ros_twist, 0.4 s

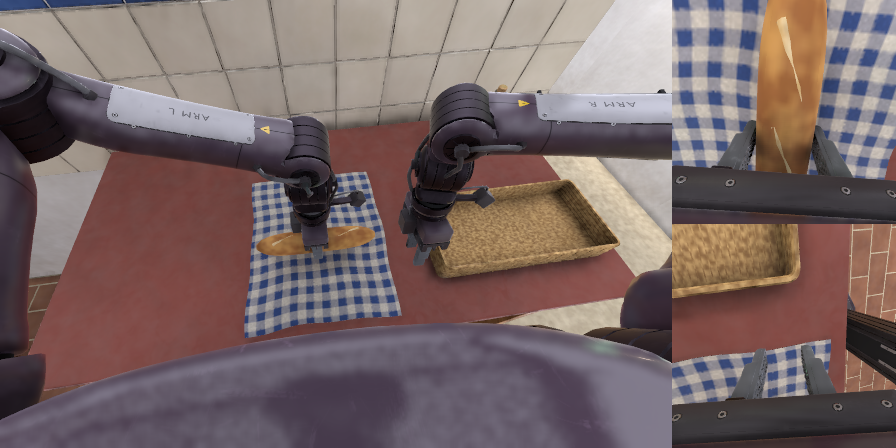R 330 -203 102, -21 0 -98, -98 1 21, 36. L 400 -1 58, 0 0 -100, -100 0 0, 54. Base. Camera 124 -12 594, 51 -6 -86, -13 -99 0

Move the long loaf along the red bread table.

right_twist: {linear: {x: -0.002, y: 0.002, z: 0.001}, angular: {x: 0.00, y: 0.00, z: 0.00}}
right_gripper: {position: 0.036}
left_twist: {linear: {x: -0.001, y: 0.000, z: -0.023}, angular: {x: 0.00, y: 0.00, z: 0.00}}
left_gripper: {position: 0.053}
cmd_vel: {linear: {x: 0.000, y: 0.000}, angular: {z: 0.000}}
